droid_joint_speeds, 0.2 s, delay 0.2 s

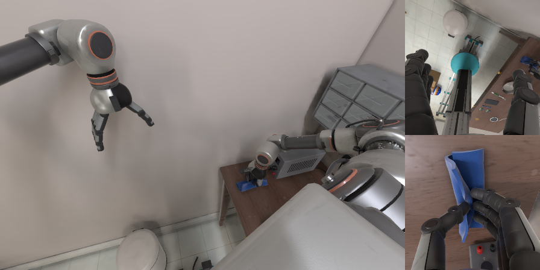R joints 14 77 -54 91 -111 47 -145, 374 -532 303, 10 -4 -99, 94 -31 11, 4, tips 0 -13 145, 23 7 146, 0 8 147, -23 7 146. L joints 102 1 -89 63 -80 96 -27, 554 -72 735, 0 0 -100, 0 -100 0, 126, tips 0 76 145, 23 -74 147, 0 -74 147, -23 -74 147. Torso joints 830. Base. Head -34 43. Camera 118 -47 1067, 60 -41 -68, -56 -83 0

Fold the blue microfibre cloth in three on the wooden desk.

[0.05, -0.05, 0.02, -0.09, 0.03, 0.05, -0.08, 0.47, 0.000, -0.017, -0.003, 0.000, 0.017, -0.004, 0.000, 0.036, -0.003, 0.000, 0.030, -0.007, 0.00, 0.01, 0.00, 0.01, 0.00, 0.00, 0.01, 0.00, 0.000, 0.000, 0.000, 0.000, 0.000, 0.000, 0.000, 0.000, 0.000, 0.000, 0.000, 0.000, 0.000, 0.000, 0.000, 0.00, 0.00, 0.00]
